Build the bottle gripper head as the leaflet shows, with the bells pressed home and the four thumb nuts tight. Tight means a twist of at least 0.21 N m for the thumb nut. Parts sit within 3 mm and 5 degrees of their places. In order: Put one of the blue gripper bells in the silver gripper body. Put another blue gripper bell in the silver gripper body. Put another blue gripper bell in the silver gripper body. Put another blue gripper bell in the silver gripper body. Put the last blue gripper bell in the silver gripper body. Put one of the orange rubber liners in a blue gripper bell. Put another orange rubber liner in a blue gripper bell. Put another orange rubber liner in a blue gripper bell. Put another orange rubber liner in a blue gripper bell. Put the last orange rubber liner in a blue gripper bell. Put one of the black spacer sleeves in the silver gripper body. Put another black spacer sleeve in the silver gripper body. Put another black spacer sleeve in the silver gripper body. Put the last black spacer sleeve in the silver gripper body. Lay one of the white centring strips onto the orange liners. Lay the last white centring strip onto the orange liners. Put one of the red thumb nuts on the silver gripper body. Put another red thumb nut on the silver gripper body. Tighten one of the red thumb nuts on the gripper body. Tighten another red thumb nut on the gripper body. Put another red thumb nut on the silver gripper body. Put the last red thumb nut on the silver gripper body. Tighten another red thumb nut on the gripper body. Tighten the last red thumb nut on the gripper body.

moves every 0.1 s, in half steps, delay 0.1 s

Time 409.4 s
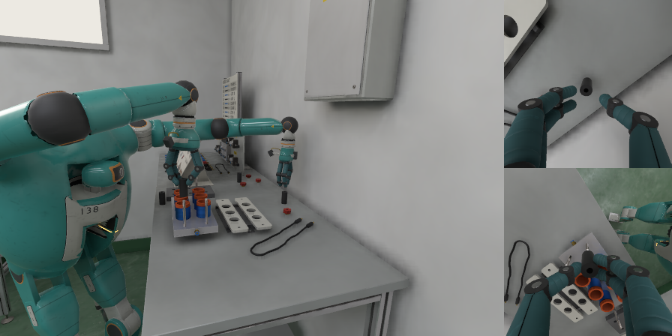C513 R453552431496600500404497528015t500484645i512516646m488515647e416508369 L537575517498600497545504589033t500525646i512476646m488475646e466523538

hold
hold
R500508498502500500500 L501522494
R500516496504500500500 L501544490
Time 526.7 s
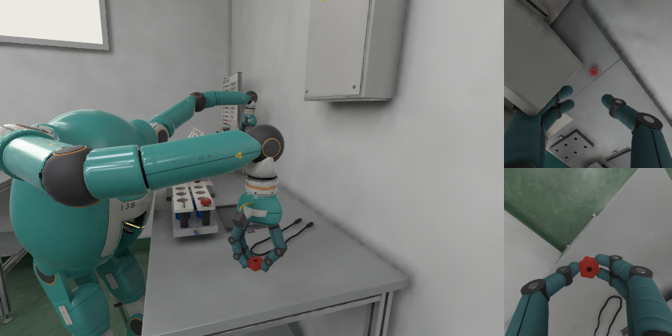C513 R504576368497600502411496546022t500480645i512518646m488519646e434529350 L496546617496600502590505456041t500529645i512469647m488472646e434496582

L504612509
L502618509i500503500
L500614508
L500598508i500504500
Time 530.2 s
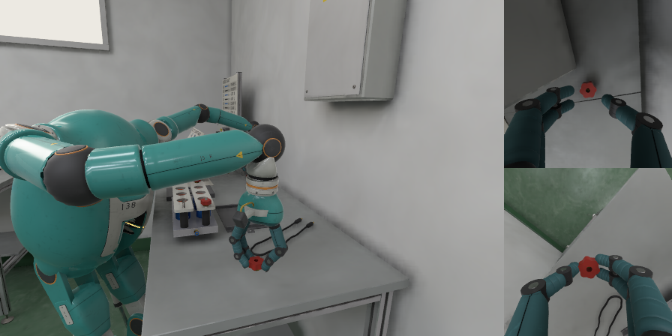C513 R504576368497600502411496546021t500480645i512518646m488519646e434529350 L499584617493600502600506506040t500529645i512472646m488472646e437509586

hold
Le503494495
hold
hold
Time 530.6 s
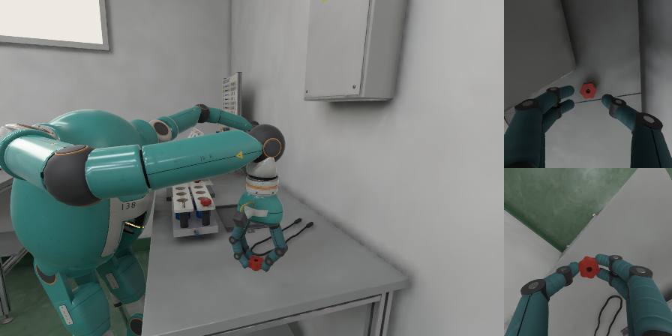C513 R504576368497600502411496546021t500480645i512518646m488519646e434529350 L499584617493600502600507507040t500529645i512472646m488472646e437509586

L500498500
hold
L500500500
Le503494495
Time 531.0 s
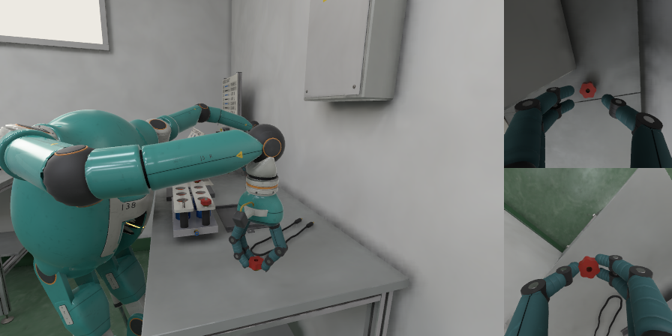C513 R504576368497600502411496546021t500480645i512518646m488519646e434529350 L499584617493600502600506507040t500529645i512472646m488472646e437509586

L500498500
hold
L500502500502500500500
hold
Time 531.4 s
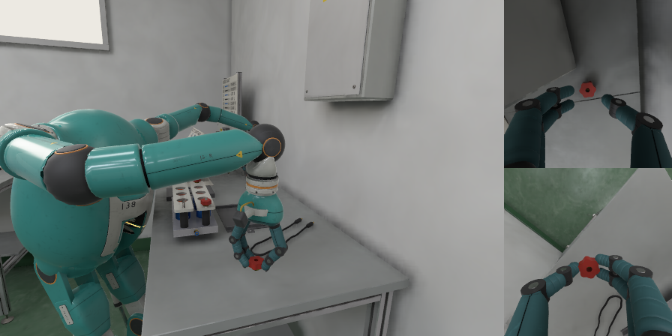C513 R504576368497600502411496546021t500480645i512518646m488519646e434528350 L499584617493600502600506507040t500529645i512472646m488472646e437508586

hold
hold
L496518501
L496536501
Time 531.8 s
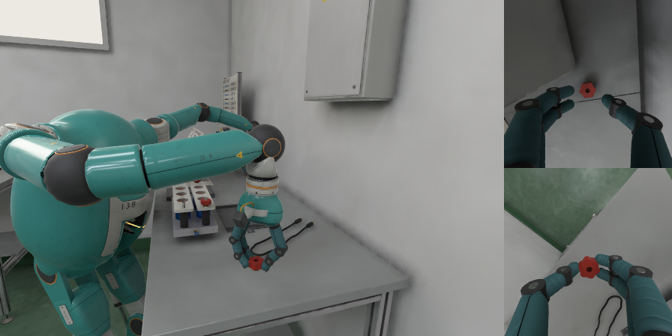C513 R504576368497600502411496546021t500480645i512518646m488519646e434528350 L499584617494600503600506507040t500529645i512472646m488472646e437508586

L498536500
L500526498
L498520500
L498518500t500496500i500503500m500503500
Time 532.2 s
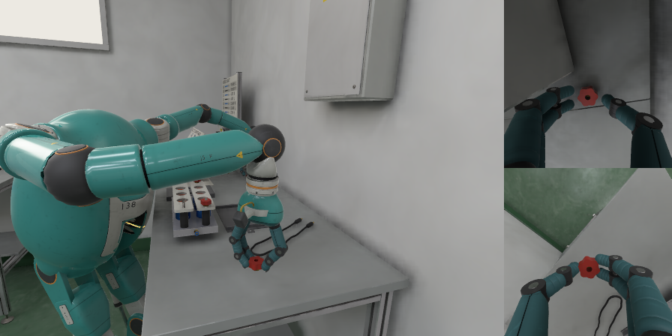C513 R504576368497600502411496546021t500480645i512518646m488519646e434528350 L499591617493600503600507507040t500529645i512472646m488472646e439509585

L500510500498502501500t500489500i500511500m500511500
Lt500489500i500511500m500511500
L500500500500500500500t500498500i500501500m500501500
Lt500494498i500504499m500504499
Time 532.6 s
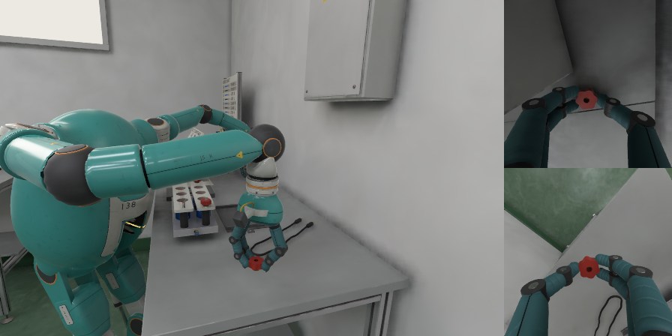C513 R504576368497600502411496546021t500480645i512518646m488519646e434528350 L499593617493600502600507506024t500521646i512480647m488480647e440510585

Lt500487495i500509497m500509497
Lt500484494i500513496m500513496
hold
Lt500485494i500513496m500513496
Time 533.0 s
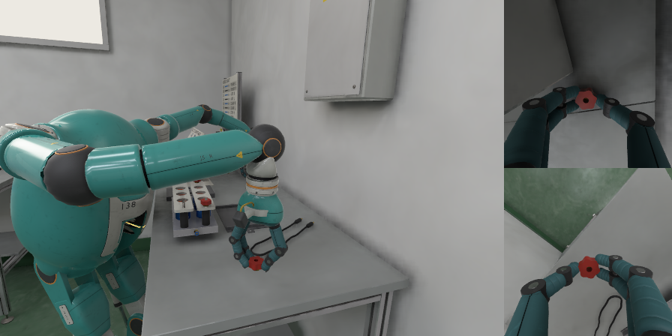C513 R504576368497600502411496546021t500480645i512518646m488519646e434528350 L499593617493600502600507506022t500519645i512480646m488480646e440510585

hold
hold
Lt500484494
L502500499
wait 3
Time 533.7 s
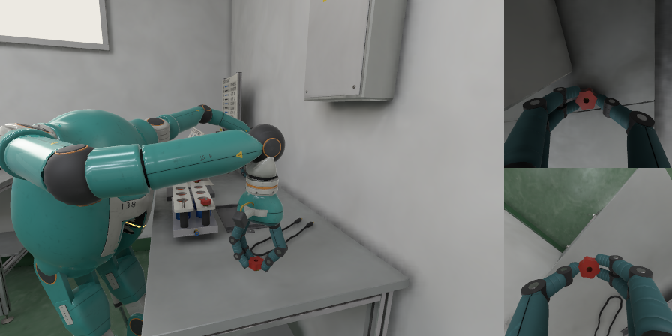C513 R504576368497600502411496546021t500480645i512518646m488519646e434528350 L499593617493600502600507506021t500519645i512481646m488481646e440510585

R473488516500504500500 L500466500
R444476536500510500500 L500432500
R423468545500512500500 L497408497
R414466551500514502500e458472461 L497400495500498500500
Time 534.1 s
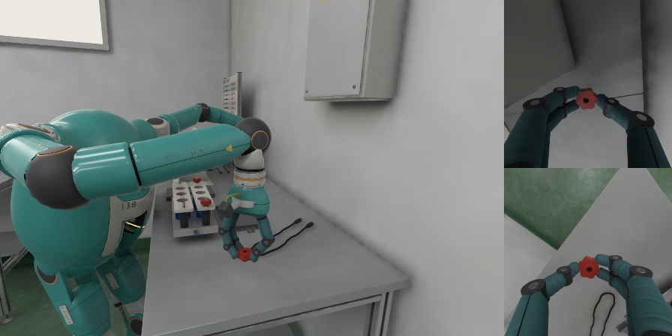C513 R496572373497600502414497550021t500480645i512518646m488519646e431528346 L499583617493600502600507506021t500519645i512481646m488481646e438508586

R411464555500514502500e461464466 L499394496
R413464555500514502500e467474474 L499396496
R412464557501514502500e470468478 L498396489500498500500
R410460556501514502500e471456483 L495400478
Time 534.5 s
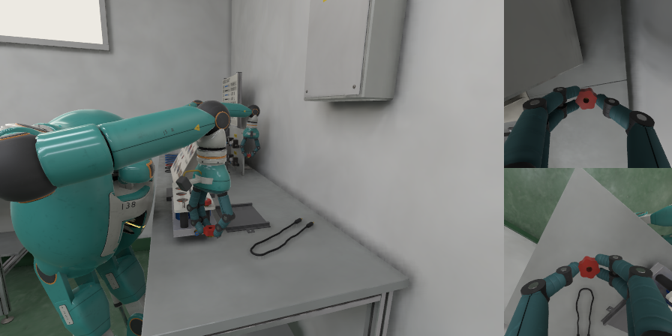C513 R477565385497600501419497559021t500480645i512518646m488519646e423523338 L498560616493600502600506507021t500519645i512481646m488481646e433505587

R408462556501514502500e478460490 L486422457500496500500
R413468555501514502500e485470494 L479450435498492500500
R425478548500514502500 L475476416498490500500
R440492537500510502500 L470496402500490500500
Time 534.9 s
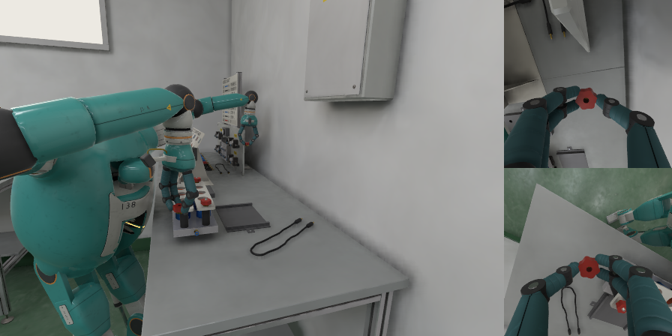C513 R457557396498600502426497567021t500480645i512518646m488519646e417515335 L495545605494600501599505511021t500519645i512481646m488481646e428503588

R466496523501506502500 L467504397498490500500
L467508397498490501500
L467508397498490501500e480508507
L467508397496490499500e488510505
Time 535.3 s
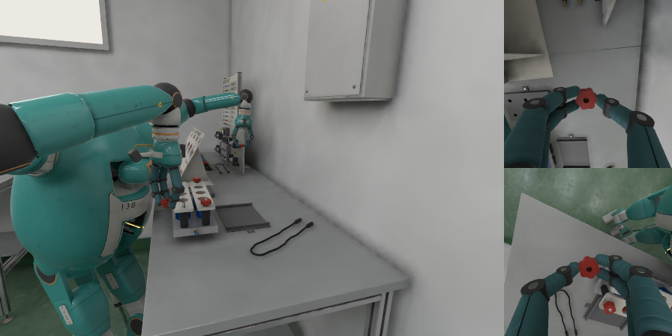C513 R451557400497600502429496570021t500480645i512518646m488519646e417513335 L487546579494600502598505520021t500519645i512481646m488481646e419504590

R500500500 L467508397496490499500
L467510397498490501500
L468508395498490501500
L468508394496490501500
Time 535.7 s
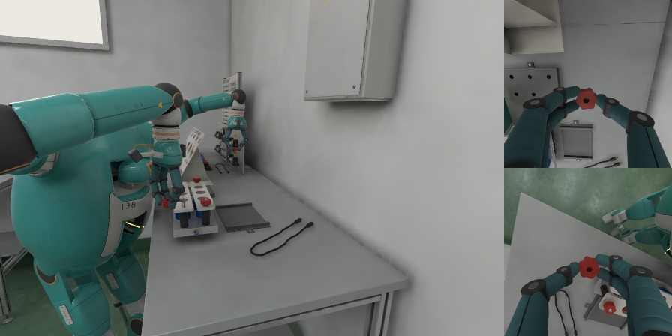C513 R451557400496600502429496570021t500480645i512518646m488519646e417513335 L481547560495600501596505526021t500519645i512481646m488481646e418504591

L468506395496490501500
L467506397498490500500
L465508397498490500500
L466508395496490501500
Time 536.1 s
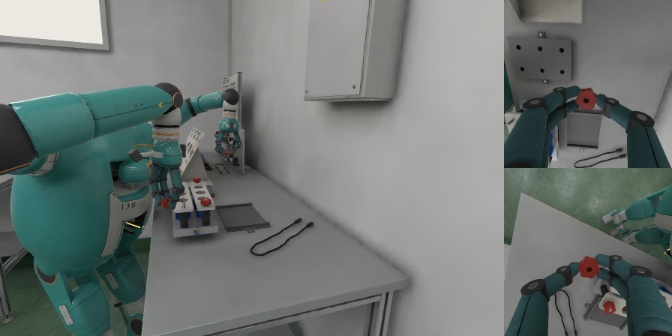C513 R451557400496600502429496570021t500480645i512518646m488519646e417513335 L474548537495600501594504534021t500519645i512481646m488481646e423503589

L467508397496490501500
L467506397498490501500
L466506395498490501500e578484457
L467506397498490500500e579478447
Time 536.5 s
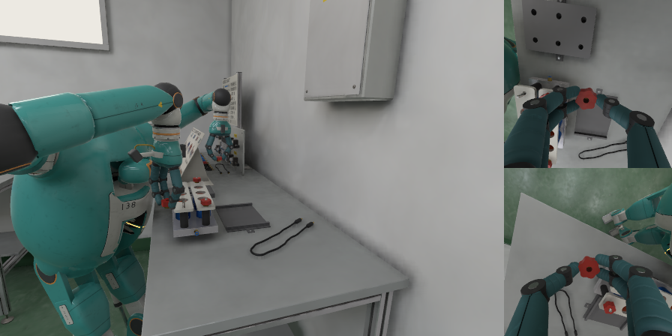C513 R451557400496600502429496570021t500480645i512518646m488519646e417513335 L466550515495600499591505541021t500519645i512481646m488481646e437501584

L465506397498490500500e581476435
L465508397498490501500e582478425
L467506397498490501500e576474414
L467506399498488500500e573478404
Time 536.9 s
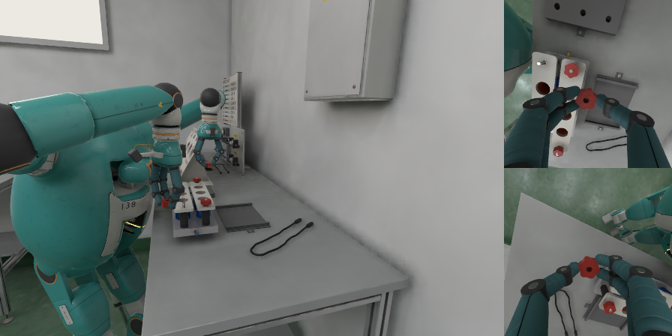C513 R451557400496600502429496570021t500480645i512518646m488519646e417513335 L459552492495600499588505547021t500519645i512481646m488481646e455496569

L467506399498488500500e564478396
L467508399498490500500e555476392
L473516417498492500500e539486407
Rm500489497 L478520437498494500500
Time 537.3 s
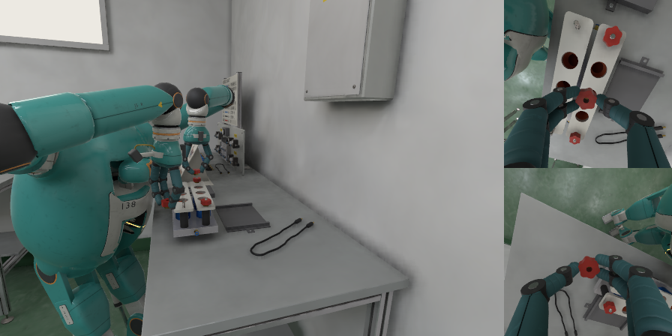C513 R451557400496600502429496570021t500480645i512518646m488519646e417513335 L452553470496600499584504554021t500519645i512481646m488481646e470490546

L490514467
hold
hold
L500500502
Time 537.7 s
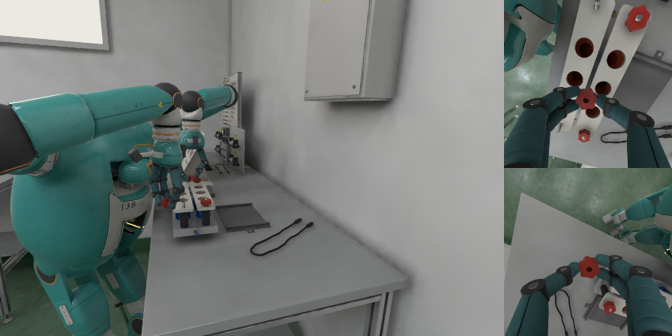C513 R451557400496600502429496570022t500480645i512518646m488519646e417513335 L450556464496600498583504556021t500519645i512481646m488481646e474489536

hold
B497501509
B492503526
B486504543
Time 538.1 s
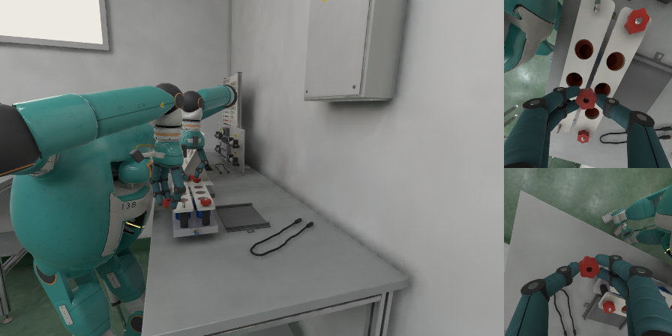C513 R452557402496600502427496569022t500480645i512518646m488519646e418513336 L450556466496600498582504558021t500519645i512481646m488481646e473490537

B482505555
B480506561
B480506562
B482505555
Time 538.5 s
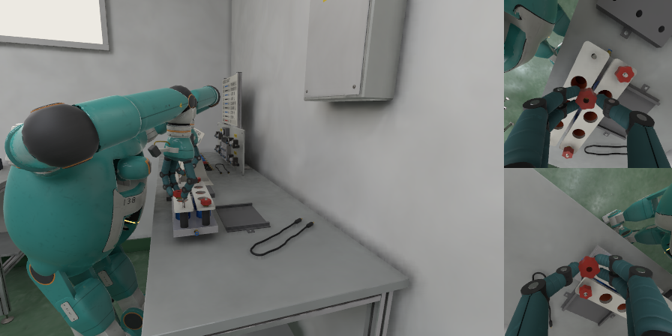C513 R453557420496600501417496555022t500480645i512518646m488519646e430513348 L440556483497600497571504571021t500519645i512481646m488481646e453490556

B486504543
B492503526
hold
hold
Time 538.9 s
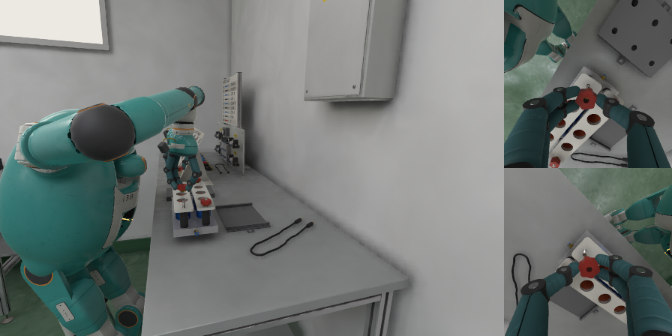C513 R452556433496600501411496545022t500480645i512518646m488519646e440513360 L433556493497600497562504578021t500519645i512481646m488481646e434490569

hold
hold
hold
hold
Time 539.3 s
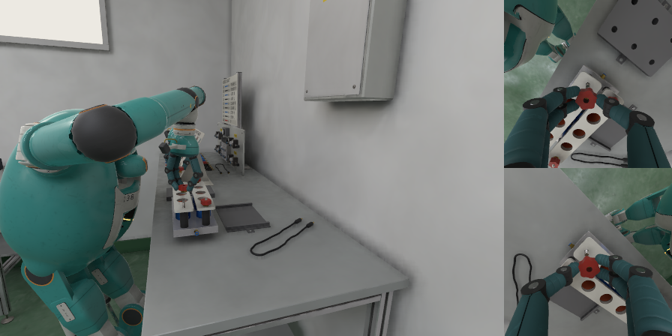C513 R453557432496600501411496546022t500480645i512518646m488519646e440513360 L433556493497600497562504578021t500519645i512481646m488481646e435490569

hold
R501512491 L501512498
R499524486 L500524500
R500526488 L498524499
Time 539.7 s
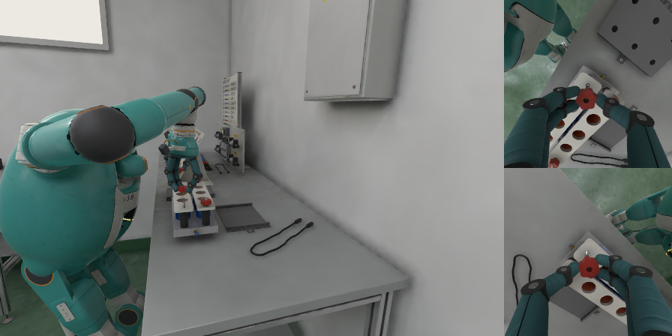C513 R453558431496600501411496546022t500480645i512518646m488519646e439514359 L433558493497600497562504578021t500519645i512481646m488481646e435490569

R501520498 L500518500
R500520500 L500518500
R500518500 L500518500
R500510500
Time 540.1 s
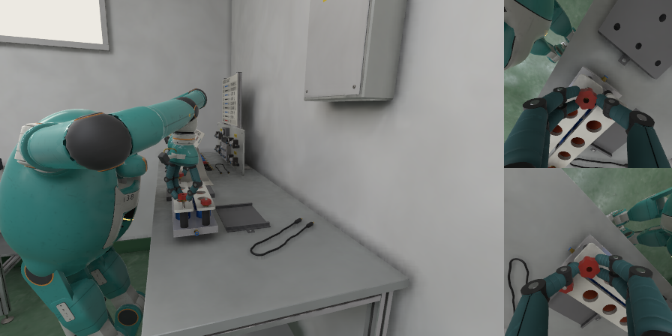C513 R453563430496600501411496546022t500480645i512518646m488519646e438516358 L433562493497600497562504578021t500519645i512481646m488481646e436492568

R500504500
hold
L500500500
Rt500516494m500488496 Lm500514495
R500506500499500497500 L500506500501500498500
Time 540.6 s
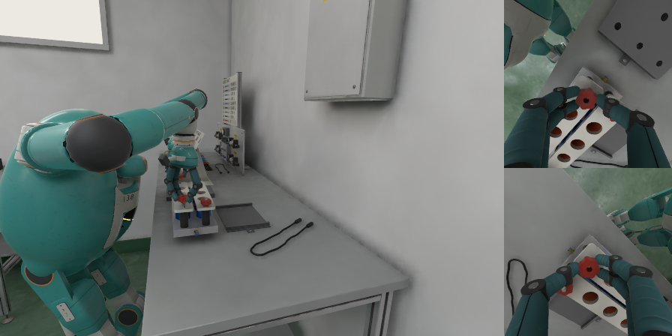C513 R453564430496600501411496546022t500480645i512518646m488519646e438517358 L433563493497600497562504578021t500519645i512481646m488481646e437493568

R500512500499500495500m500487496 L500512500504500498500
R498514499499500495500 L498514499505500496500
R498512499498502496500 L498514499503502495500
R500506500499516497500 L501508498501514498500
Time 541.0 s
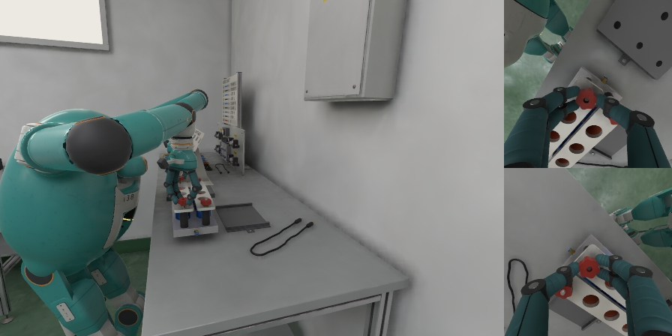C513 R453567430500600500411500546021t500481645i512519646m488519646e439518358 L433566493500600499563500578021t500519645i512481646m488481646e438493566

R500502500500528500500 L500504500502528501500
R501500498500534500500 L500502500500534500500
R500500500500536500500 L501500498500534500500
R498500499500536500500 L501500498500534500500
